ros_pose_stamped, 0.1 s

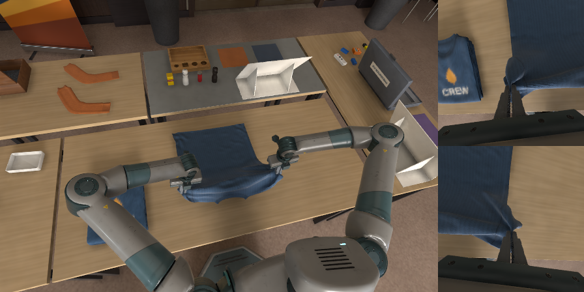R 499 -243 203, 0 -15 -99, 0 -99 15, 4. L 502 235 204, -1 14 -99, 0 -99 -14, 5. Base. Camera 129 231 1253, 47 -18 -86, -24 -97 7
right_pose: {position: {x: 0.4993, y: -0.2431, z: 0.2034}, orientation: {x: 0.997, y: -0.002, z: 0.000, w: 0.074}}
right_gripper: {position: 0.0038}
left_pose: {position: {x: 0.5017, y: 0.2347, z: 0.2036}, orientation: {x: -0.998, y: 0.000, z: 0.003, w: 0.069}}
left_gripper: {position: 0.0053}
base: {forward: 0.0000, left: 0.0000, turn_left: 0.000}

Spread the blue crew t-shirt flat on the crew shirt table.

right_pose: {position: {x: 0.4962, y: -0.2429, z: 0.1985}, orientation: {x: 0.997, y: -0.002, z: -0.004, w: 0.076}}
right_gripper: {position: 0.0003}
left_pose: {position: {x: 0.4978, y: 0.2354, z: 0.1988}, orientation: {x: -0.997, y: 0.001, z: 0.003, w: 0.076}}
left_gripper: {position: 0.0071}
